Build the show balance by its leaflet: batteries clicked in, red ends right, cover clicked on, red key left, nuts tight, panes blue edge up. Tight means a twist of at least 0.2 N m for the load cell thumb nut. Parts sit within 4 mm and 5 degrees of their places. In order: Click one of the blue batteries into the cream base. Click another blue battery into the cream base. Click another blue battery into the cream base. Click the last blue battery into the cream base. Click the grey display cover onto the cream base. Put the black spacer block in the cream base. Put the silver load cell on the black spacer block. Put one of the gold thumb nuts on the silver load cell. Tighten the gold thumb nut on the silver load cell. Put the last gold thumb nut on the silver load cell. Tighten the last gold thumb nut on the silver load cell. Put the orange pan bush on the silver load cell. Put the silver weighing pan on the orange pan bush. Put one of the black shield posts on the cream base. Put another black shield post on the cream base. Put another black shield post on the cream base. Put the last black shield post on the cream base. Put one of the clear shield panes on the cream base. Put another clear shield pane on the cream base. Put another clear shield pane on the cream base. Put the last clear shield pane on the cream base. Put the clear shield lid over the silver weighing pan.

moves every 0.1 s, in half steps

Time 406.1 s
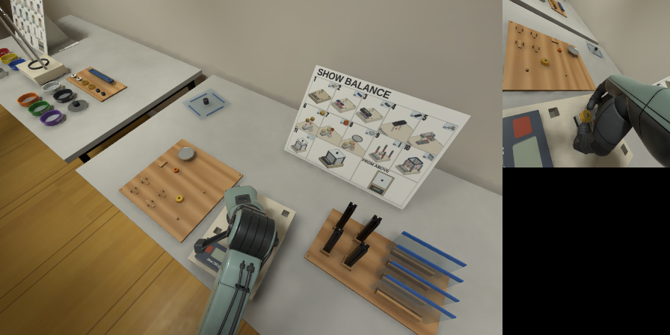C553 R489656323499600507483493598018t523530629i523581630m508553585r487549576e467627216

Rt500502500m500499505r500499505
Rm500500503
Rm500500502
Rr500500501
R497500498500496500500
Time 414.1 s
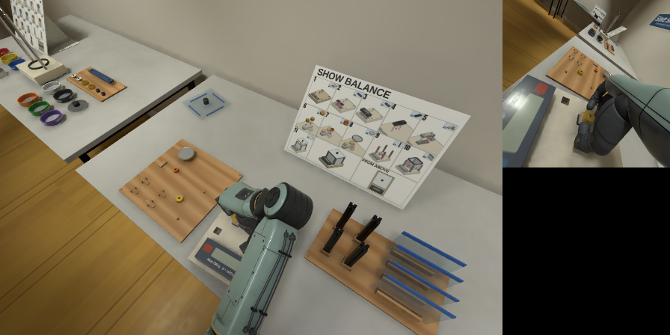C553 R488656323495600504427493568017t522531629i523581631m508553589r487549580e476622231

R501498503501492498500
R501498503500490500500
R502498504500492500500
R502498504500494500500
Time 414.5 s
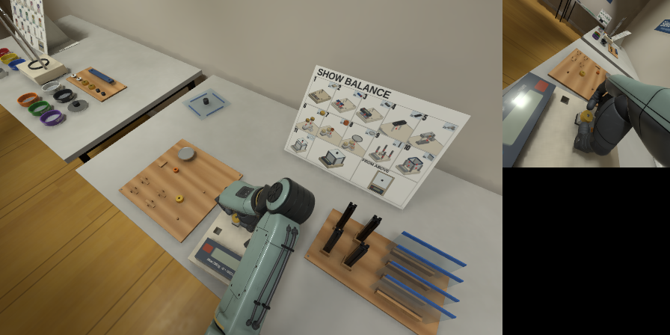C553 R488655324495600505423494564017t522531629i523581631m508553589r487549580e478621233

R501500503500496500500
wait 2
Rt500501500i500498500
Rt500504500i500495500
Rt500504500
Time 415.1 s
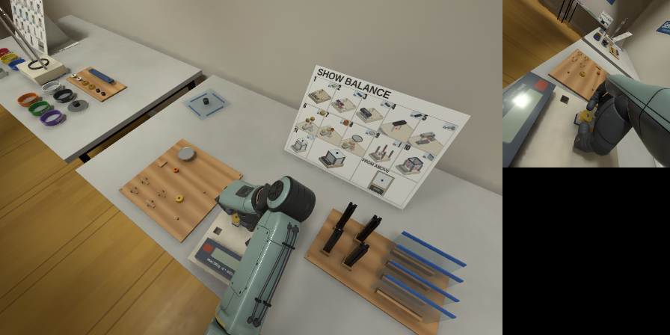C553 R488656324495600504422494563015t522532629i523579631m508553589r487549580e478621233

Rt500504500i501495500
Rt500499500i501495500
Rt500497499i501495500
Rt500499499i500499500
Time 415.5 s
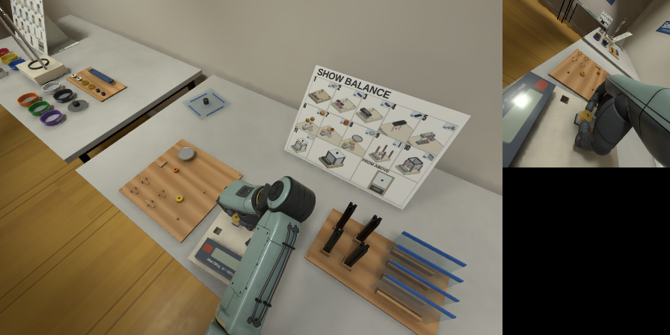C553 R488655324495600505422493563012t522533629i524574631m508553589r487549580e478621233

Rt501507497i501494496m500500499r500500498
Rt501514495i502489493m500500496r500500496
Rt502517493i503485491
Rm500500496r500500496
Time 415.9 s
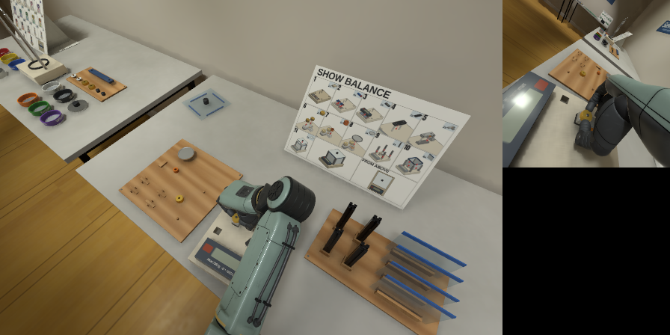C553 R488656324495600504422494563008t522536628i524573630m508553586r487549576e478621233

Rt502516493i503483492m500500496r500500497
Rm500500496r500500497
Rm500500496r500501497
Rm500500496r500501497
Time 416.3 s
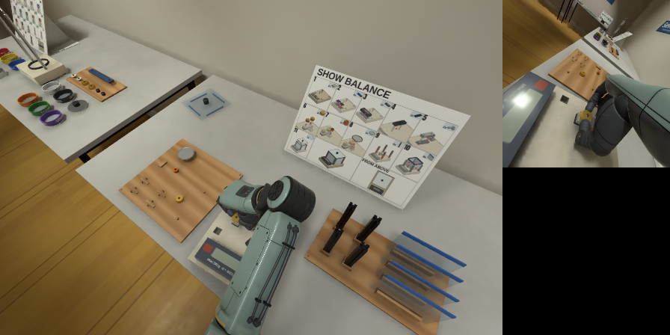C553 R488655324495600504422494563008t523536628i524573631m508553581r487549573e478621233

hold
Rm500500497r500501497
hold
R498500499500502500500t501516492m500501498r500501497
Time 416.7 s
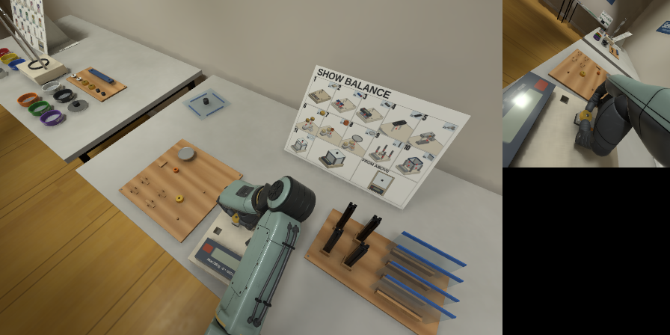C553 R488655324495600504422494563008t523536629i524573631m508553577r487551569e478621233

R498500499500506500500
R500500500500510500500
R500500500500510500500
R500500500500510500500
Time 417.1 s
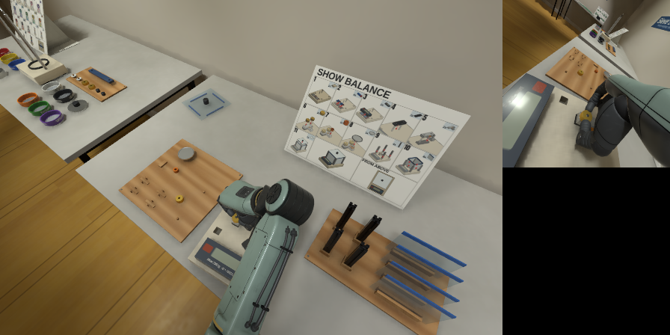C553 R488655324495600505426494567008t521536628i524573631m508554576r487551567e477622232

R500500500500510500500
R500502500500510500500
R500502500500510500500
R502502501500510500500
